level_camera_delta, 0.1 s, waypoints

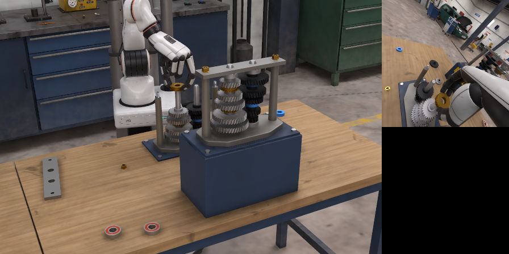R -62 626 1703, 0 100 0, 91 0 -41, 42, tips 21 33 176, 34 96 178, 9 97 178, -14 61 80, -31 59 72. Base. Camera 1676, -1 43 91, 100 2 0

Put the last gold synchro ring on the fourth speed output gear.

R500504500499502500485t503537489i498482495m499482494r500500500l501500500 B500500500
